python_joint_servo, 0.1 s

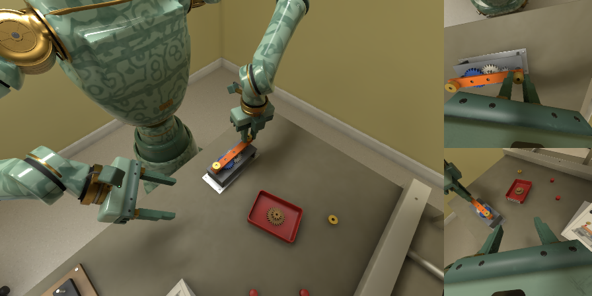R joints 49 74 -45 127 -114 50 -16, 484 -224 175, 51 58 -64, 75 -66 0, 66. L joints 114 19 -120 101 -102 75 -148, 470 78 94, 1 0 -100, 39 92 1, 21. Torso joints 286. Base. Camera 677 -264 588, -39 42 -82, 73 68 0
right.servo_j([0.847, 1.294, -0.781, 2.216, -1.989, 0.880, -0.278])
right.gripper.move(0.066)
left.servo_j([1.992, 0.338, -2.093, 1.764, -1.775, 1.306, -2.584])
left.gripper.move(0.021)
torso.move(0.286)
base.move(0.000, 0.000, 0.000)

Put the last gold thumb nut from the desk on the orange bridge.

right.servo_j([0.848, 1.294, -0.780, 2.216, -1.988, 0.881, -0.279])
left.servo_j([1.990, 0.332, -2.097, 1.758, -1.773, 1.308, -2.600])
left.gripper.move(0.016)
